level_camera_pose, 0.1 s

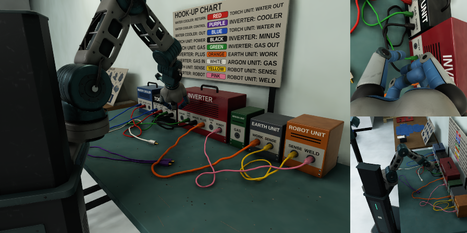R -5 251 1019, 6 74 67, 100 0 -8, 26, tips 0 -22 158, -12 0 129, 0 23 157, 23 0 97. Base. Camera 391, -1 28 96, 100 2 0
R499563505506574567600500492026t500500500i500500500m500500500r500500500 B500500500

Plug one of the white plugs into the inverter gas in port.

Rr500500502 B500500531
